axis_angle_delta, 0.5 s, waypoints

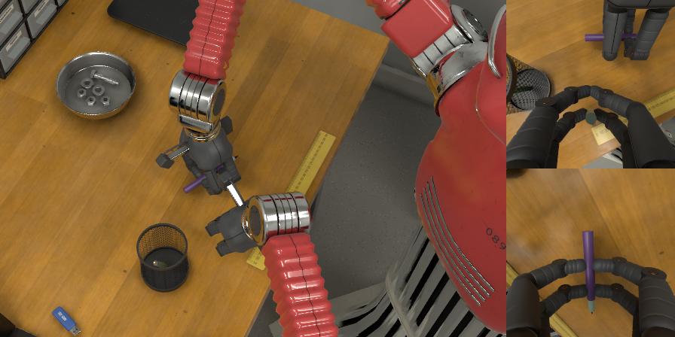R 415 -301 27, -7 5 -100, 28 -96 -7, 5, tips 18 -11 129, 18 10 129, -18 10 129, -18 -11 129. L 424 -177 60, 14 -45 -88, -95 -30 0, 0, tips 18 4 145, 18 -5 145, -18 -10 146, -18 11 146. Camera 643 386 1257, -21 -47 -86, -94 34 4

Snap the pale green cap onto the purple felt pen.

right position: -0.1 1.5 1.3; rotation: 0.26 0.48 -0.84 22.7; gripper: 0.0; thumb: 0.0 1.2 -0.8; index: 0.0 -1.9 -1.3; middle: 0.0 -2.0 -1.3; ring: 0.0 2.0 -1.3
left position: -0.2 -0.1 4.0; rotation: -0.54 0.07 0.84 3.3; thumb: 0.0 -2.2 -1.4; index: 0.0 3.3 -2.3; middle: 0.0 3.7 -2.4; ring: 0.0 -3.7 -2.4
